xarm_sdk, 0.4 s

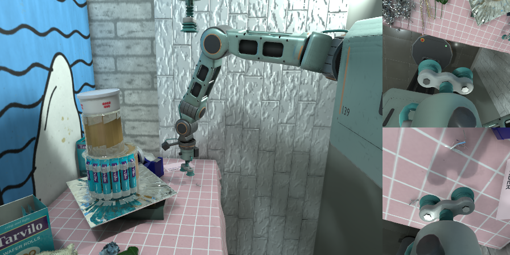R 507 -490 34, 0 0 -100, 63 -77 0, 40. L 451 -83 541, 0 0 -100, 0 -100 0, 40. Camera 390 513 514, 9 -95 -28, -100 -10 0
right.set_servo_cartesian([506.6, -489.9, 33.5, 179.8, -0.1, 39.2])
right.set_gripper_position(850)
left.set_servo_cartesian([450.8, -83.5, 541.2, -180.0, 0.0, 0.0])
left.set_gripper_position(850)

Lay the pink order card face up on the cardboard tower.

right.set_servo_cartesian([508.8, -492.5, 48.4, 179.8, 0.0, 33.6])
left.set_servo_cartesian([451.1, -83.2, 541.1, -180.0, 0.0, 0.0])
